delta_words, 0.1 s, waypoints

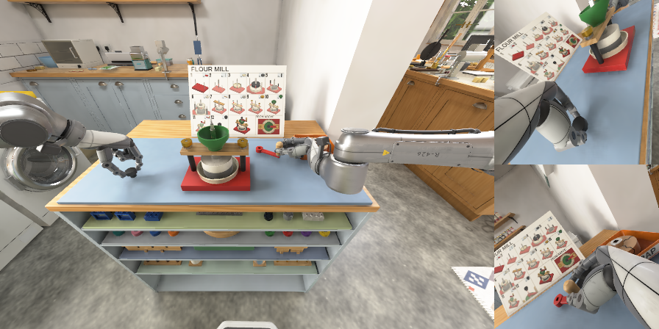R 118 315 477, -80 34 50, 53 1 85, 16, tips 15 31 134, 26 63 136, 7 64 135, -12 46 60. L -359 335 384, 0 100 0, -65 0 -76, 15, tips 15 -27 134, 17 -69 135, 7 -49 68, -11 -46 60. Camera 382, 0 63 77, 100 0 0

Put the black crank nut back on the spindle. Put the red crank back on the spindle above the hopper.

R left 2 up 39 tipaway 0 close 14t502525492i497486494m499490496r500500500 L up 29 near 1 tipaway 0 close 15t501483495i502516495m500500500r500501501
